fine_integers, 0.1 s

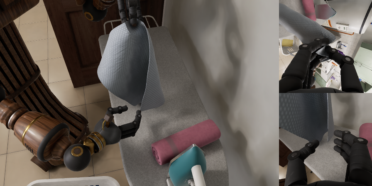R 632 12 1007, 13 97 -20, 99 -13 0, 37, tips 0 -25 143, 23 29 146, 0 29 146, -23 29 146. L 576 129 1293, 53 -57 -63, 43 -45 78, 0, tips 0 7 145, 23 0 146, 0 -9 148, -23 2 146. Camera 885 -338 1719, -31 50 -81, 85 53 0
63176,1157,100679,-14637,-12857,-11896,3672,0,-2530,14332,2303,2912,14591,0,2912,14591,-2303,2912,14591,57588,12891,129340,21160,8440,3990,0,0,692,14486,2303,-39,14563,0,-936,14812,-2303,156,14552

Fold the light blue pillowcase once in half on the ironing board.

63651,2002,99730,-14849,-12699,-12063,3670,0,-2930,14532,2303,2812,14691,0,2812,14691,-2303,2812,14691,57570,12866,129357,21158,8433,3992,0,0,49,14208,2303,130,14431,0,-46,14466,-2303,284,14440
